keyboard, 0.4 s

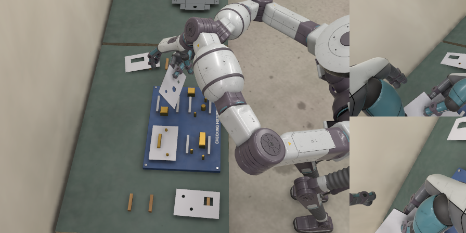R -47 1232 1130, -38 9 -92, -74 57 36, 0, tips 22 48 152, 30 64 154, 7 67 153. L -50 1153 1103, -1 100 -3, 93 0 -36, 119, tips 21 14 152, 30 -130 154, 6 -130 155. Base. Camera 2342, -3 80 60, 100 4 0

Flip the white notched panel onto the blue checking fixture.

R> f36 w1 k7 q9 l31 middle 1 -1 0 L> d8 f54 w2 k1 q13
